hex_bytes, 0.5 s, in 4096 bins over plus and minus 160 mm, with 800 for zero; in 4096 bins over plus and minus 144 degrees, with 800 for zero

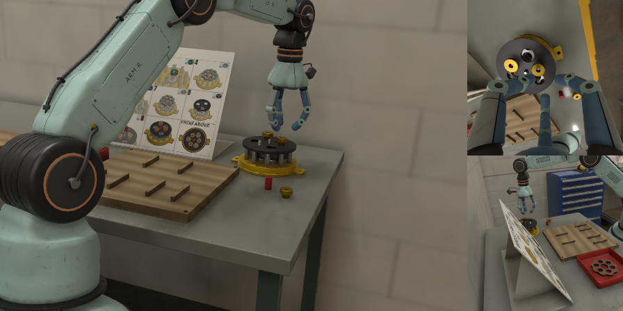R 137 284 1153, 0 100 1, 27 0 -96, 37, tips 0 -27 147, 23 13 147, -23 13 147. Base. Camera 409, 2 31 95, 100 -6 0

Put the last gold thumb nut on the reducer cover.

6D6B5E95D8017FD4E2BD6800800800800800800800800800800800800
